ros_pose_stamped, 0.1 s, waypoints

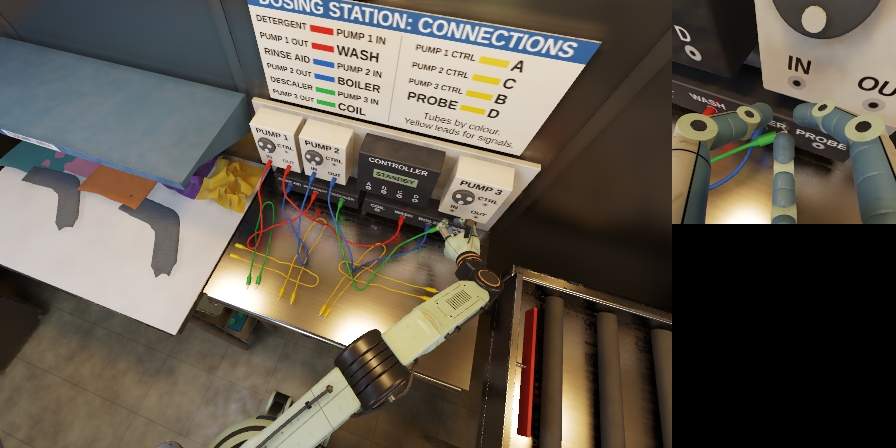R 737 -270 1080, 84 33 -43, 14 -90 -42, 20, tips 0 -19 146, 15 8 146, -15 9 146. Base. Camera 199 -141 1909, 44 20 -88, 38 -93 -2
pose: {position: {x: 0.7371, y: -0.2700, z: 1.0796}, orientation: {x: -0.843, y: 0.045, z: -0.487, w: 0.224}}
gripper: {position: 0.0197}
thumb: {thumb_x: 0.0000, thumb_y: -0.0189, thumb_z: 0.1464}
index: {index_x: 0.0152, index_y: 0.0084, index_z: 0.1462}
middle: {middle_x: -0.0151, middle_y: 0.0086, middle_z: 0.1465}
base: {forward: 0.0000, left: 0.0000, turn_left: 0.000}

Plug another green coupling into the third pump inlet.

pose: {position: {x: 0.7288, y: -0.2695, z: 1.0750}, orientation: {x: -0.883, y: 0.104, z: -0.428, w: 0.161}}
gripper: {position: 0.0247}
thumb: {thumb_x: 0.0000, thumb_y: -0.0202, thumb_z: 0.1467}
index: {index_x: 0.0180, index_y: 0.0098, index_z: 0.1467}
middle: {middle_x: -0.0177, middle_y: 0.0101, middle_z: 0.1470}
base: {forward: 0.0001, left: -0.0001, turn_left: 0.000}
